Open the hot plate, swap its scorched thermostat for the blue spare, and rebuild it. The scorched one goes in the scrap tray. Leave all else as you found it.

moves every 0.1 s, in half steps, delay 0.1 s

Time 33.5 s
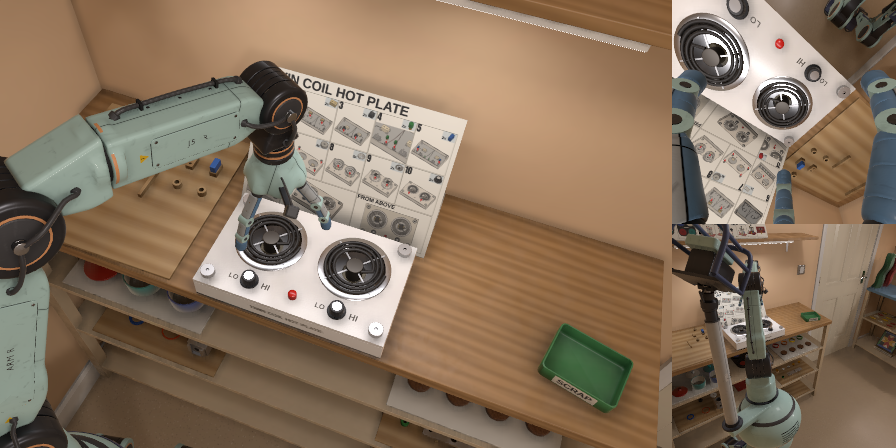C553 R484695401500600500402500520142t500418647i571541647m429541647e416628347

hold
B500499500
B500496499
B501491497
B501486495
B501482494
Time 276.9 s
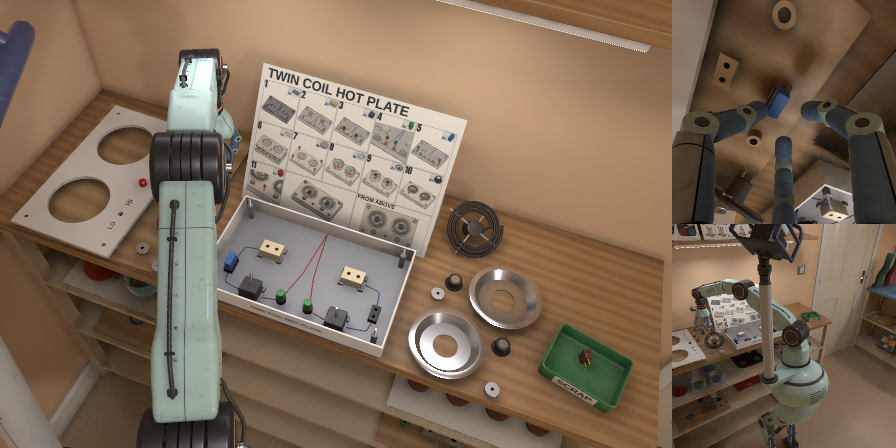C553 R445744475500600500593500464037t500474647i523513647m477513647e455657392

R498512501
hold
R500500500
hold
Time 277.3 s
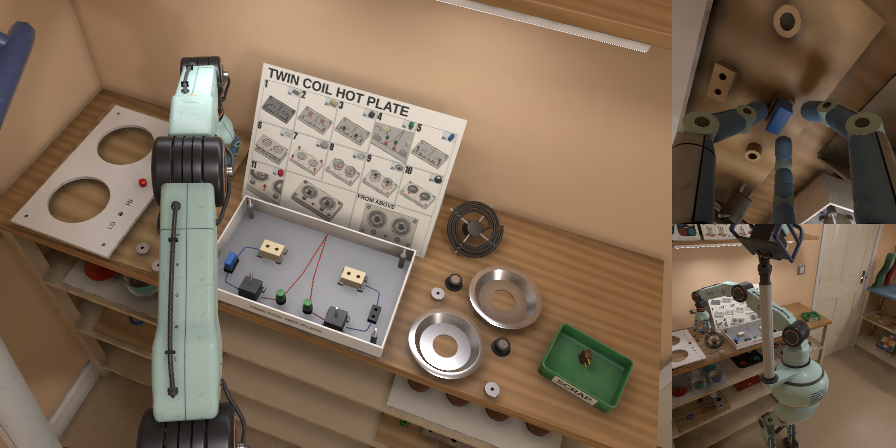C553 R445748475500600500593500464037t500474647i523513647m477513647e455659393

Rt500506500i495497500m506497500
Rt500512500i490494500m511494500
Rt500512500i489494500m511494500
Rt500505498i493495497m508496497
Rt500510493i487492491m514492490
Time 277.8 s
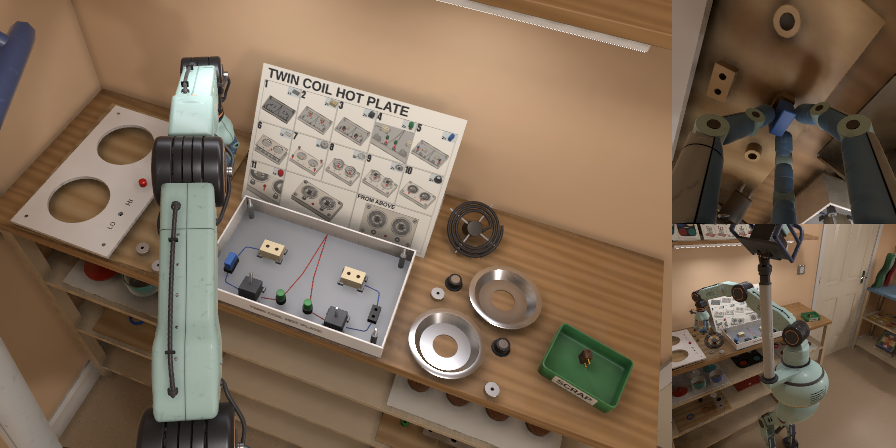C553 R445748475500600500593500464020t500482647i516510647m484509648e455659392

Rt500518488i480487485m522486483
Rt500521488m521486484
R500494500t500522488i488490492m518486487
R502488499i493489495m512487491
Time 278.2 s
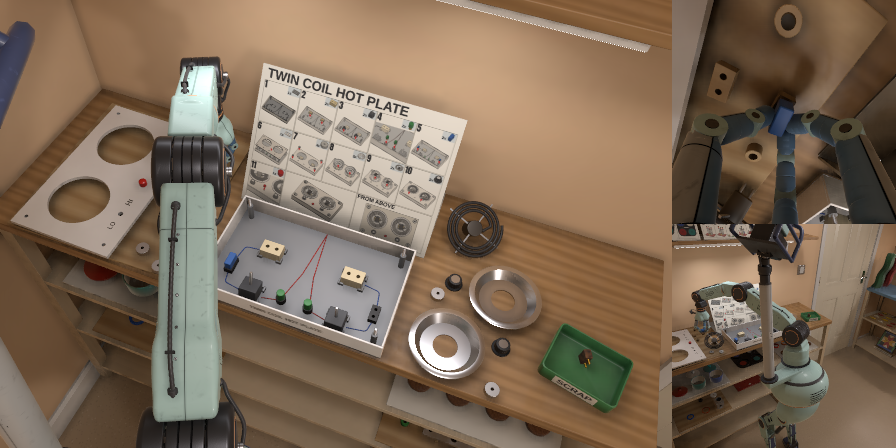C553 R444748475500600500593500464008t500482646i505507641m493507642e455659392

R502478499t500520490i496490497m508487493
R502468499497500500500t500516492i501492499m504489496
R499456498t500517492i501491499m504488496
R497452500t500517491m503487495
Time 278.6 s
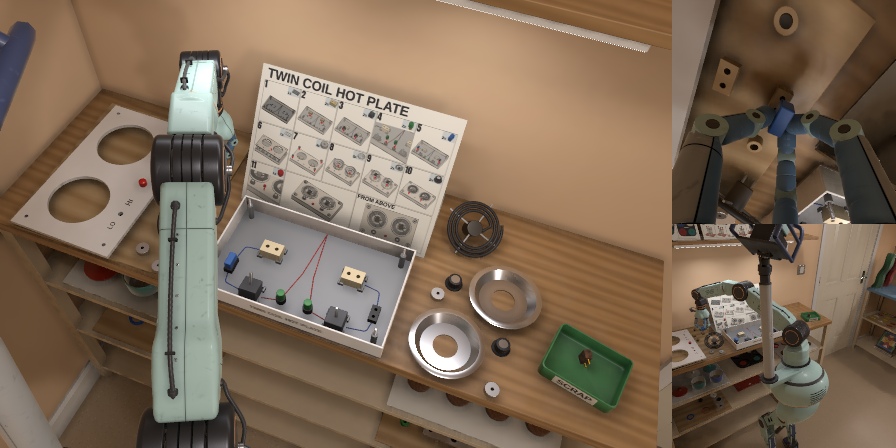C553 R445743475500600500593500464009t500482646i505507642m493507643e455658392

R500468500t500518491i501491498
R500490500
Rt500519489i502491498m502487495
hold
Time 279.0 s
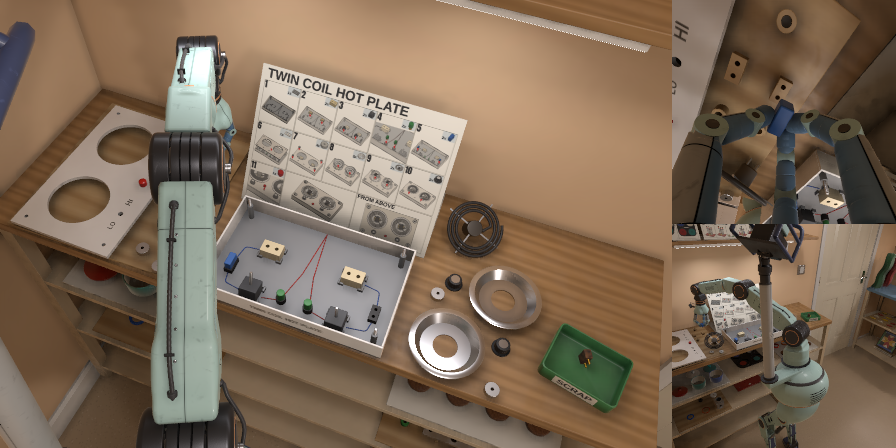C553 R445737475500600499593500464009t500482646i506506642m492507643e455656391

R500498497t500520489i503491499
R503488483i504491500m501486496
R504476465
R508460440
